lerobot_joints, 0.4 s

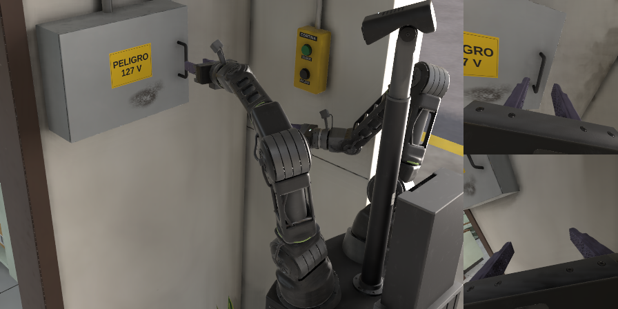R joints -10 -4 -36 146 116 54 17, 521 -213 1084, 90 44 -7, 43 -90 -4, 110. L joints -7 -9 24 109 109 -17 58, 580 49 1364, 94 -29 -17, -29 -96 0, 45. Torso joints 532. Camera -681 1180 1974, 62 -63 -47, -70 -71 2
{"right_j1.pos": -9.9, "right_j2.pos": -4.0, "right_j3.pos": -35.6, "right_j4.pos": 145.6, "right_j5.pos": 116.2, "right_j6.pos": 54.2, "right_j7.pos": 16.8, "right_grip.pos": 100, "left_j1.pos": -6.8, "left_j2.pos": -9.1, "left_j3.pos": 24.0, "left_j4.pos": 109.0, "left_j5.pos": 109.1, "left_j6.pos": -17.2, "left_j7.pos": 58.4, "left_grip.pos": 41, "t1.pos": 532.1}

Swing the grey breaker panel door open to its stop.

{"right_j1.pos": -9.9, "right_j2.pos": -3.9, "right_j3.pos": -35.6, "right_j4.pos": 145.6, "right_j5.pos": 116.2, "right_j6.pos": 54.2, "right_j7.pos": 16.8, "right_grip.pos": 100, "left_j1.pos": -6.3, "left_j2.pos": -7.3, "left_j3.pos": 24.4, "left_j4.pos": 107.8, "left_j5.pos": 107.1, "left_j6.pos": -17.2, "left_j7.pos": 59.8, "left_grip.pos": 34, "t1.pos": 532.1}
